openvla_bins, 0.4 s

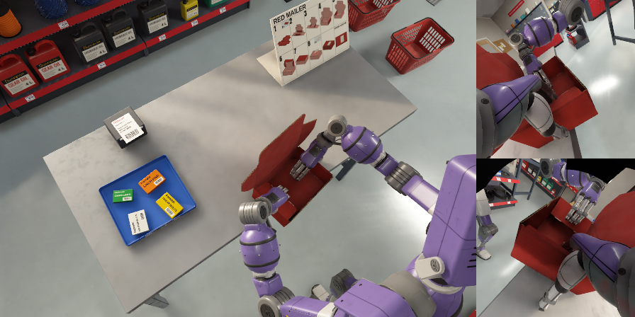R 272 41 1354, -9 45 89, -71 59 -37, 96, tips 15 -12 123, 21 104 125, 4 106 125, -12 107 122. L 137 171 1237, 4 34 94, -71 67 -21, 64, tips 15 -7 125, 21 -87 126, 4 -86 125, -12 -87 122. Base. Camera 1235, 6 -43 -90

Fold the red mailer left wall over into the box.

128 128 128 128 128 128 255 128 128 128 128 128 128 128 128 128 128 128 128 125 133 133 128 128 128 170 128 128 128 129 128 128 128 128 128 128 128 128 128 128 128
